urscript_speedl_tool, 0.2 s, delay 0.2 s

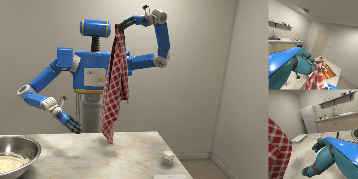R -265 523 1176, 79 57 21, 25 0 -97, 70, tips 15 4 125, 21 89 125, 4 90 125. L -66 -35 1280, -85 50 17, 25 9 96, 0, tips 17 -47 123, 21 -61 124, 3 -48 126. Base. Camera 672, 2 23 97, 100 -8 0

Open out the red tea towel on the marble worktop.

speedl(in_tool([0.000, 0.000, 0.000, 0.00, 0.00, 0.00]), a=5) # right
rq_move(69) # right
set_thumb([0.000, 0.000, 0.000]) # right
set_index([0.000, 0.000, 0.000]) # right
set_middle([0.000, 0.000, 0.000]) # right
speedl(in_tool([0.004, 0.001, 0.000, -0.01, 0.01, -0.01]), a=5) # left
rq_move(255) # left
set_thumb([0.000, 0.000, 0.000]) # left
set_index([0.000, 0.000, 0.000]) # left
set_middle([0.000, 0.000, 0.000]) # left
set_base([0.000, 0.000, 0.00])
